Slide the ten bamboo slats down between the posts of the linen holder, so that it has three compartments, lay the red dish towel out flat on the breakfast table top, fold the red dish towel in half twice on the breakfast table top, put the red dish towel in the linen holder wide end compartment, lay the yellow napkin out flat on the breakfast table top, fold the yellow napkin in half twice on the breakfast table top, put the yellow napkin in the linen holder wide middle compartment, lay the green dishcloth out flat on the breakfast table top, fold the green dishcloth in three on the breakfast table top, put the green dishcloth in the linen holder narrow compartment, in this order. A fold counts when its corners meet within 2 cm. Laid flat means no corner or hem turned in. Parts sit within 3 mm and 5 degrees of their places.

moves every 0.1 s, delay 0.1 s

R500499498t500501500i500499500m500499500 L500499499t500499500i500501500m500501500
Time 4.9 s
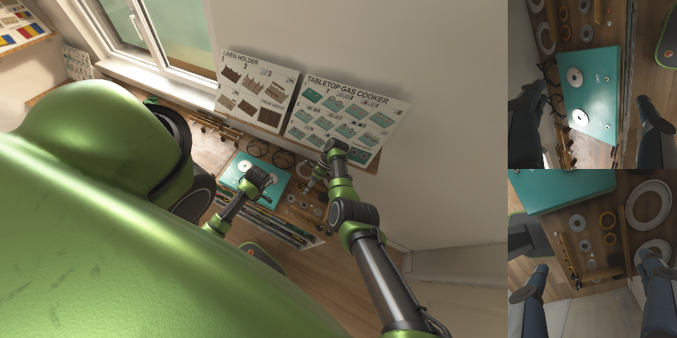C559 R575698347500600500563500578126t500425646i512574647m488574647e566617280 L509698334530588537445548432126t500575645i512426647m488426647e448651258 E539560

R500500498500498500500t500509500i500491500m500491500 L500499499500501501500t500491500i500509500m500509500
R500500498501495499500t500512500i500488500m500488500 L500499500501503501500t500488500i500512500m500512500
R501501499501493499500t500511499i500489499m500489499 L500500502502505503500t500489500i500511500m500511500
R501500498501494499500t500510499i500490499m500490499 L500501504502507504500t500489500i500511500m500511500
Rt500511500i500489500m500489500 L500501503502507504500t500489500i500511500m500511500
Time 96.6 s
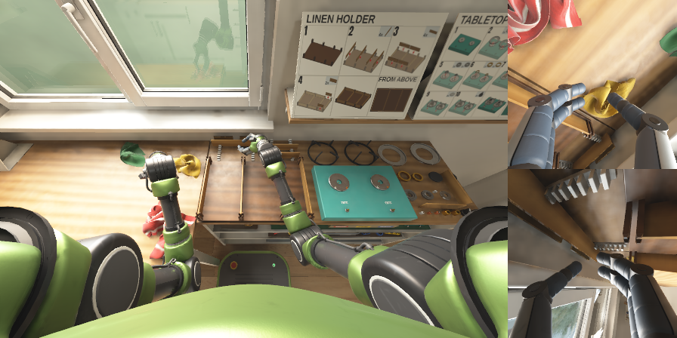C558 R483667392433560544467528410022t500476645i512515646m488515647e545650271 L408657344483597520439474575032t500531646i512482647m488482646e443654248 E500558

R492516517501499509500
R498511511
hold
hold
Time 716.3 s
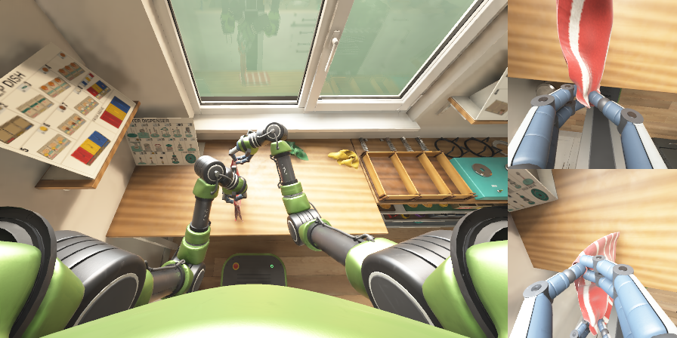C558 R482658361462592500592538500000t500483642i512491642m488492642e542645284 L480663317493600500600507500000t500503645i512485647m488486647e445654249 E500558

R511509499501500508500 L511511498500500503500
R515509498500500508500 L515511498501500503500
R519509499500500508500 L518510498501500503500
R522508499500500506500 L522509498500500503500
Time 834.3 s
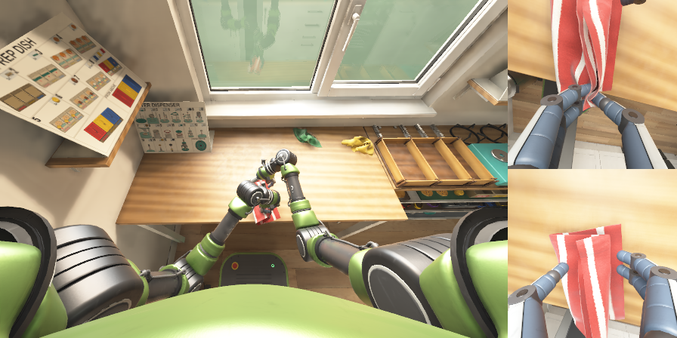C558 R508701352487599497597513522070t500456646i512543646m488543647e549650272 L516689315507600501597493522000t500505646i512494647m488496647e443654245 E500558

R499503500502499492500
hold
hold
hold
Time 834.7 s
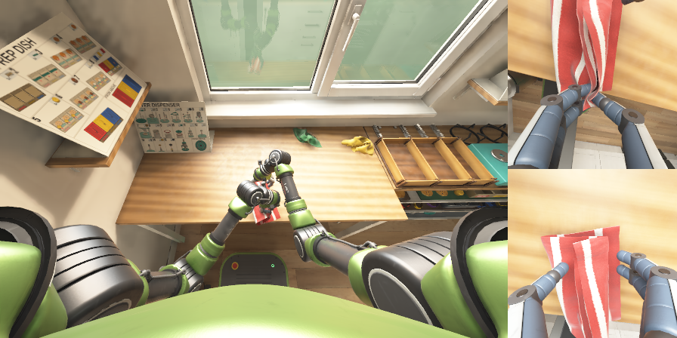C558 R508703352497600499597503524070t500456646i512543647m488543647e547650273 L516689315507600501597493522000t500505646i512494647m488496647e443654245 E500558

hold
R500501499500500499500 L495499498501500498500
R500502499501500498500 L490499497501500496500
R500503499501500497500 L486498496501500494500
R500504500501500497500 L485498496501500494500
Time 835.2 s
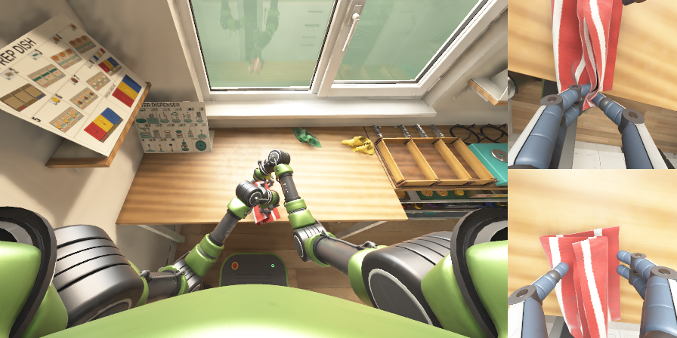C558 R508703352499600500597501524070t500456646i512543646m488543647e547650273 L515689315508600502597492522000t500505646i512494647m488496647e442654243 E500558

R500504500501500497500 L489498497
R500503501501500497500
R500502500
hold
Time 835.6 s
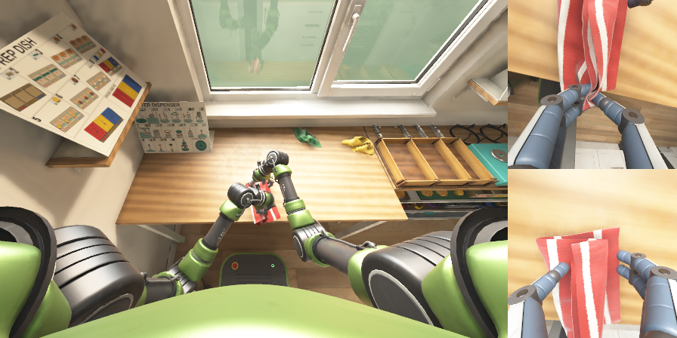C558 R508705352502600501597498524070t500456646i512543647m488543647e546650273 L512688314513599503597486522000t500505646i512494647m488496647e440654239 E500558

hold
hold
hold
hold
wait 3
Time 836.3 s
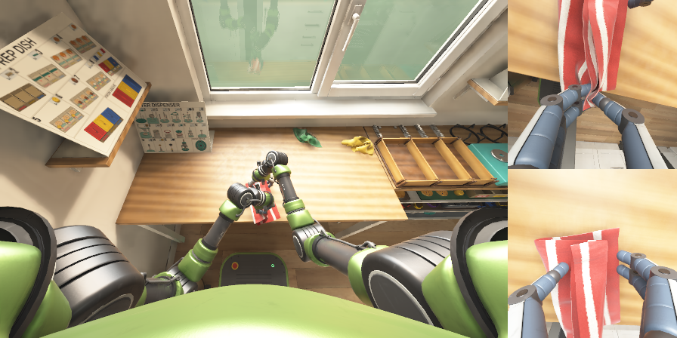C558 R508705353503600501597496524070t500456646i512543647m488543647e546650273 L511688314513599503597486522000t500505646i512494647m488496647e439654239 E500558

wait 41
R500500500t500502500i500497500m500497500
R501501500t500505500i500495500m500495500
R501502500i500495500m500495500
R502502500t500505500i500495500m500495500
Rt500505500i500495500m500495500
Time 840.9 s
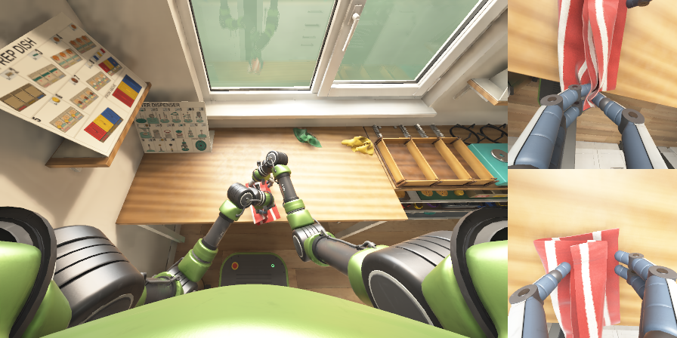C558 R508705353503600501597496524062t500460646i512539647m488539647e546650273 L511688314513599503597486522000t500505646i512494647m488496647e439654239 E500558

Rt500505500i500495500m500495500
Rt500505500i500495500m500495500
Rt500505500i500495500m500495500
R500499500500500501500t500505500i500495500m500495500
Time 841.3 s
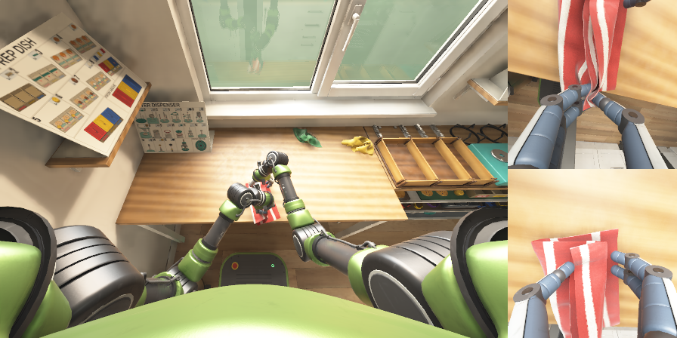C558 R508706353503600501597496524051t500466646i512534647m488534647e546650273 L511688314513599503597486522000t500505646i512494647m488496647e439654239 E500558

R500499500499500503500t500505500i500495500m500495500
R500498500499500504500t500505500i500495500m500495500
R501498500499500504500t500505500i500495500m500495500
R501497500499500504500t500505500i500495500m500495500
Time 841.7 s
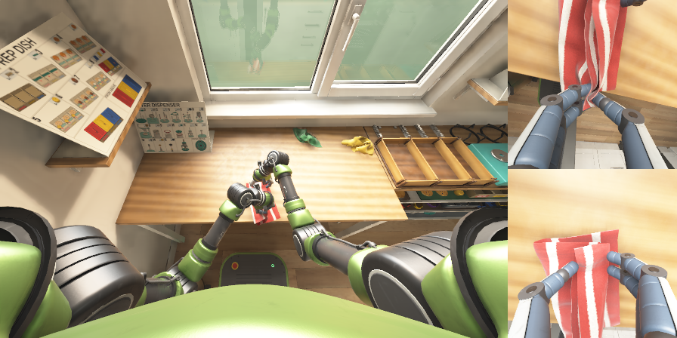C558 R508706353501600500597499524039t500472646i512528647m488528647e547650273 L511688314513599503597486522000t500505646i512494647m488496647e439654239 E500558

R501497500499500504500t500505500i500495500m500495500
R502496500499500505500t500505500i500495500m500495500
R503496500499500506500t500505500i500495500m500495500
R504496500498500507500t500505500i500495500m500495500
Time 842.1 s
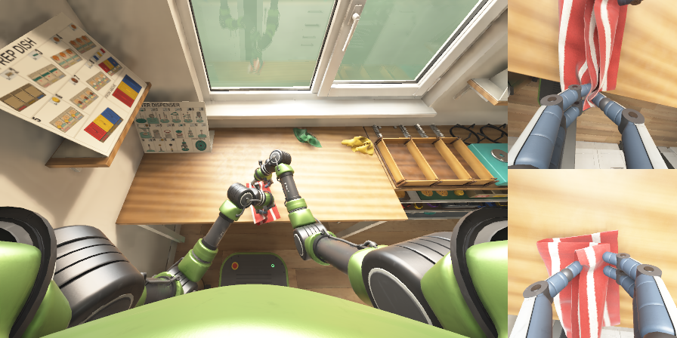C558 R509705353497600499597503524029t500477646i512523647m488523647e547650274 L511688314513599503597486522000t500505646i512494647m488496647e439654239 E500558

R505496500498500507500t500505500i500495500m500495500
R506496500498500507500t500505500i500495500m500495500
R506496500499500507500t500505500i500495500m500495500
R504497499499500505500t500505500i500495500m500495500
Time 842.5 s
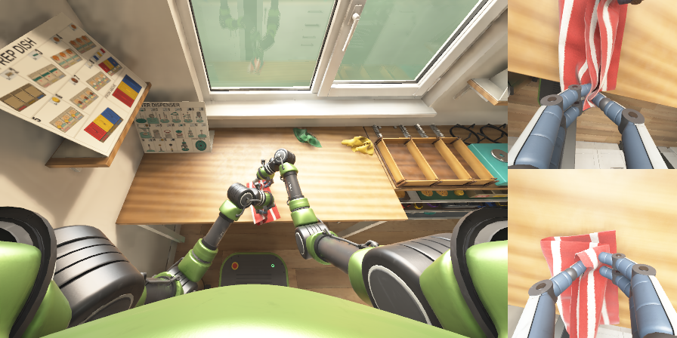C558 R510704354489599497596511524016t500484646i512516647m488516647e548650274 L511688314513599503597486522000t500505646i512494647m488496647e439654239 E500558

Rt500505500i500495500m500495500
Rt500505500i500495500m500495500
Rt500505500i500495500m500494500
Rt500505500i500495500m500494500
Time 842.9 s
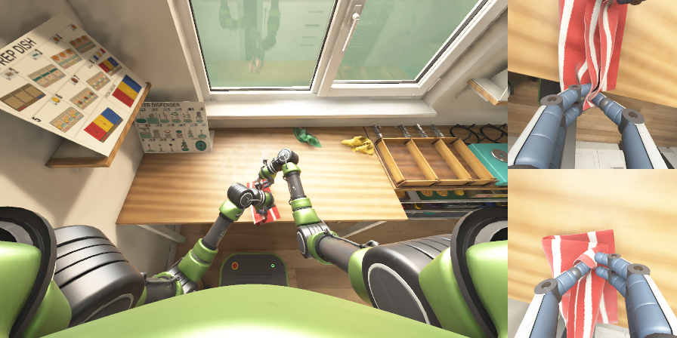C558 R511703354485599496596516524004t500490646i512511647m488511647e549650274 L511688314513599503597486522000t500505646i512494647m488496647e439654239 E500558

Rt500505500i500495500m500494500
Rt500506500i500494500m500494500
Ri500494499m500493499
Rt500505498i500497499m500495498
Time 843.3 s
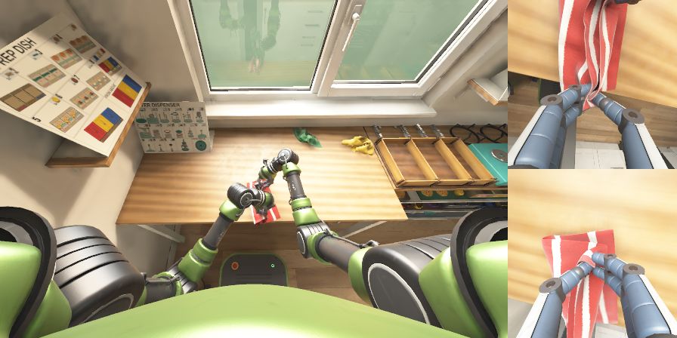C558 R511703354485599496596516524000t500493647i512507648m488507648e549650274 L511688314513599503597486522000t500505646i512494647m488496647e439654239 E500558

Rt500517491i500487494m500486493
Rt500527484i500479489m500477488
Rt500533478i500473485m500472484
hold
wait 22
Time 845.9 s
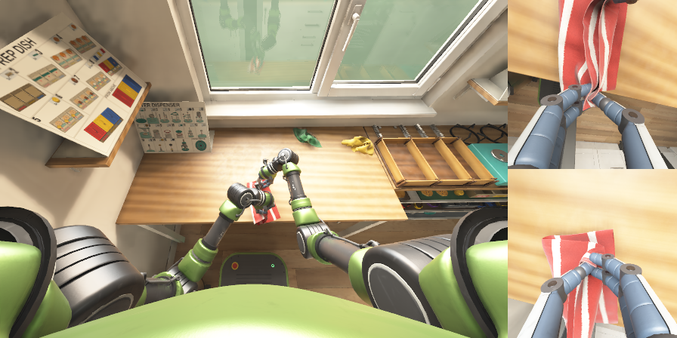C558 R511703354485599496596516524000t500495646i512504647m488504647e549650274 L511688314513599503597486522000t500505646i512494647m488496647e439654239 E500558

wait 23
R500499499 L499499498
R500497500500500501500 L498499498
R499493500 L495499498
R498489500500500502500 L494498498
R496485500499500503500 L493498498
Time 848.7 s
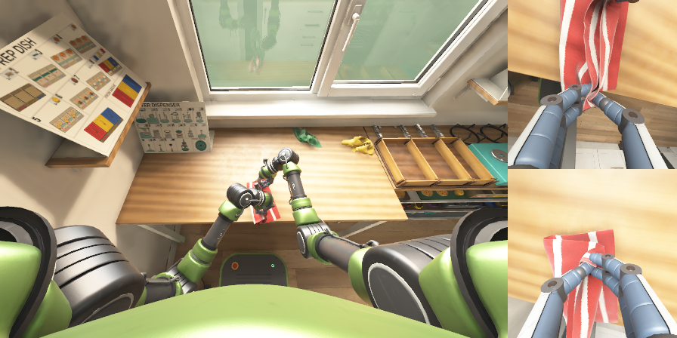C558 R511702354484599496596516524000t500495646i512504647m488504647e549650274 L511688314513599503597486522000t500505646i512494647m488496647e439654239 E500558

R494482500499500504500 L493498498
R490478501499500504500 L493499498
R488476501499500505500 L493498498
R487479501 L494498498
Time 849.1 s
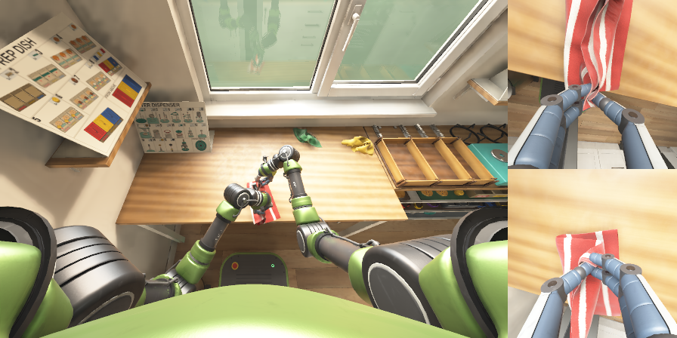C558 R509697354480598495595520523000t500495646i512504647m488504647e549649275 L508688314513599503597486522000t500505646i512494647m488496647e438654237 E500558

R489484500499500504500 L495498498
R493490499
hold
hold
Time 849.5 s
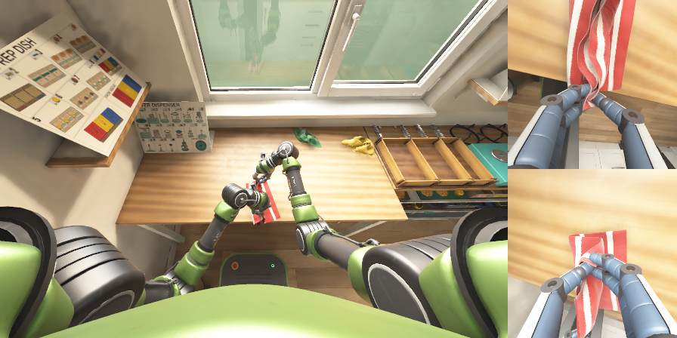C558 R505692354476597494594524523000t500495646i512504647m488504647e549649276 L507687313513599503597486522000t500505646i512494647m488496647e438654236 E500558

hold
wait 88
R495495500500500499500 L497497498
R490490502 L495494497500500499500
R483482504501500498500 L490491495501501498500
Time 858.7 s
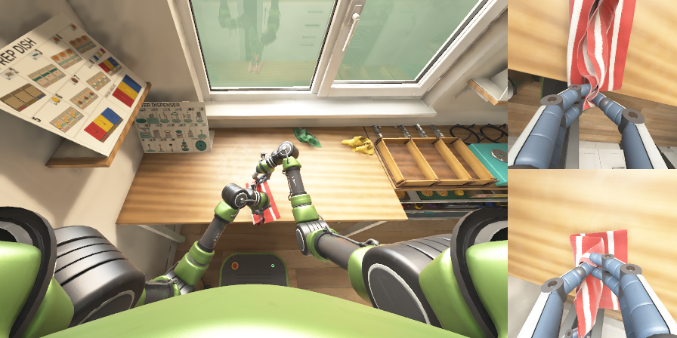C558 R505692354476597494594525523000t500495646i512504647m488504647e549649277 L507687313513599503597486522000t500505646i512494647m488496647e438654236 E500558

R478477506501501498500 L486489493
R475477507 L482488493501501498500
R473480507501501498500 L479489494500501498500
R472485506501502498500 L476492495500502497500
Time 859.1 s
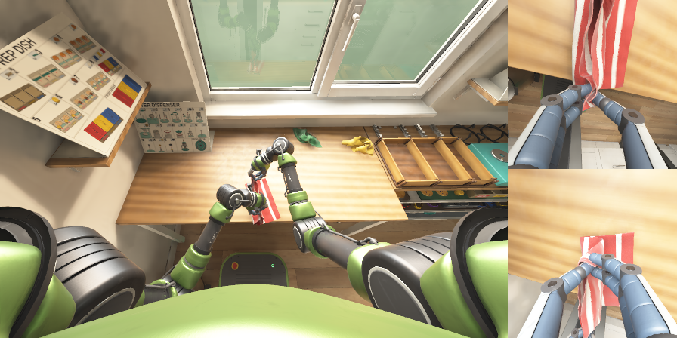C558 R499686356478597495595522523000t500495646i512504647m488504647e546648279 L503684312515599504596484521000t500505646i512494647m488496647e437653233 E500558

R471489504501502497500 L474495496500502497500
R470491503501503496500 L470498497501503496500
R469492503501503496500 L467500497501503496500
R468494504501504496500 L464501498501503496500
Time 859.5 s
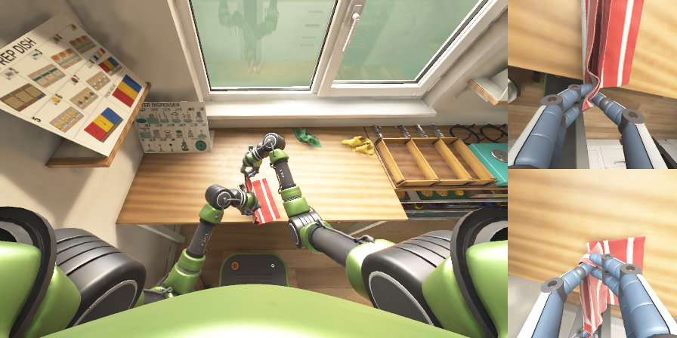C558 R490682358481598496596519521000t500495646i512504647m488503647e542646282 L495682311519598503596481519000t500505646i512493647m488496647e437653228 E500558

R467496505501504496500m500476486 L464502499501504496500
R467500506501504496500 L463504502501504495500
R467503508502505495500 L463506504501505495500
R469507508502506495500 L463510504500506494500
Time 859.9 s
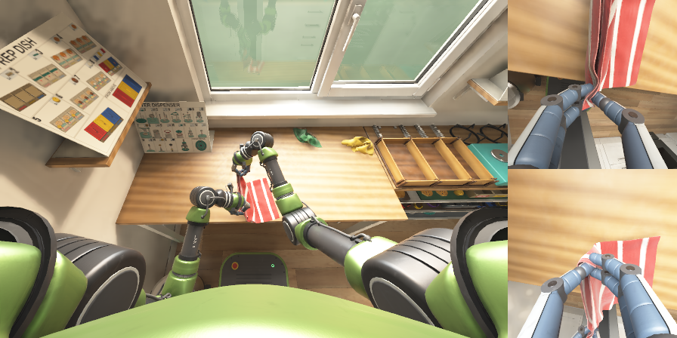C558 R480681359486599497597514517000t500496646i512504647m488502647e537644286 L484683311524597504596475515000t500505646i512493647m488496647e440652223 E500558

R470510508502506495500 L464512504500506494500
R473512507502506495500 L465513504500506494500
R474512508502506495500 L467513504500505495500
R476511508502506495500 L470511504500504496500
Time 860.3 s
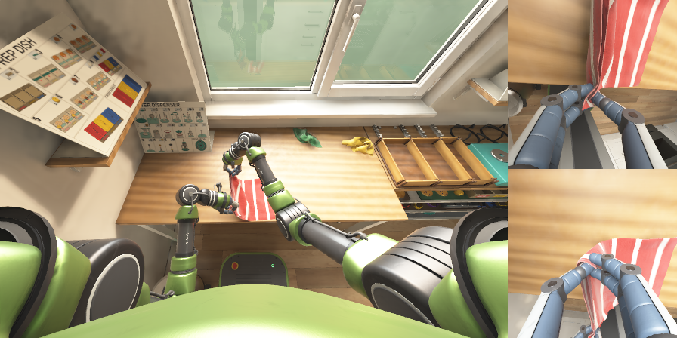C558 R471684361492600498599508512000t500495646i512504647m488502647e532641288 L473686313531595503594469510000t500505646i512493647m488496647e445652225 E500558

R477510508502505496500 L474509503500503497500
R479509508502505496500 L476509502
R481509508501505496500 L478509501500502499500
R483508508501505496500 L480509501
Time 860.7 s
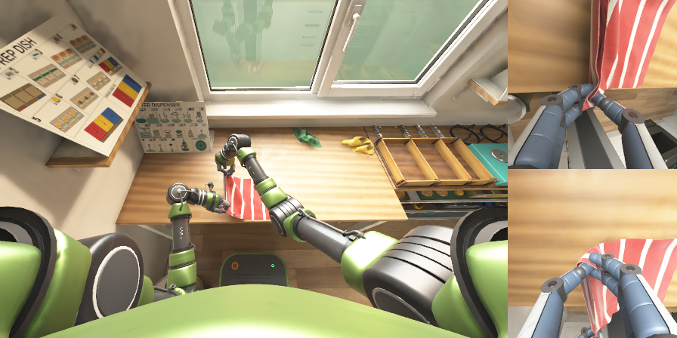C558 R463687363497600499600503507000t500495646i512504647m488502647e527638291 L464689315536593503593464506000t500505646i512493647m488496647e448653229 E500558

R485508508501505496500 L483508502499501499500
R488506507502504497500 L487507502499501499500
R491505506502503498500 L491506501499501499500
hold
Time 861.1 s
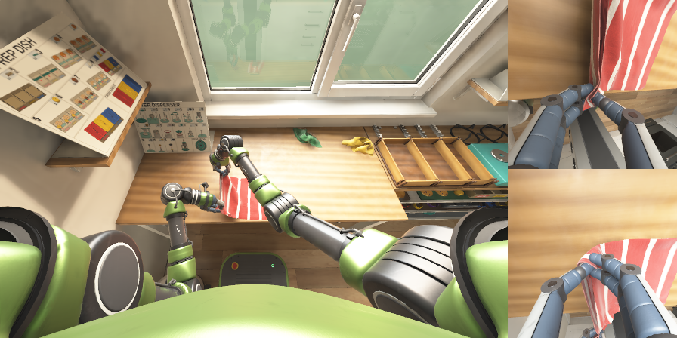C558 R458690365502600499600498502000t500495646i512504647m488502647e522634294 L458692317537593503593463506000t500505646i512493647m488496647e448654232 E500558

L498502498
hold
R501498502501501500500
hold
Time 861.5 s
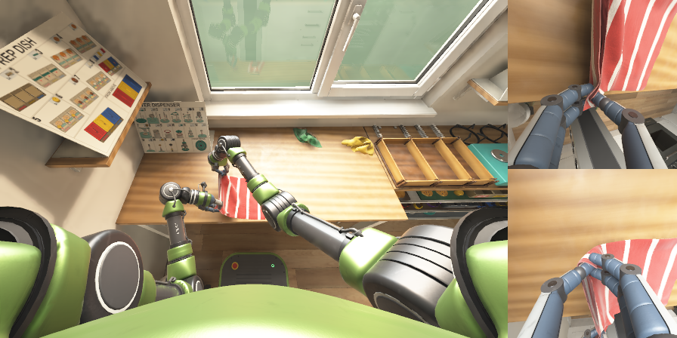C558 R456691365503600499600497501000t500495646i512504647m488502647e521634294 L456692317538593502593462505000t500505646i512493647m488496647e448654234 E500558

hold
hold
R502499503
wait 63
R505498502501500502500 L504500497500501503500
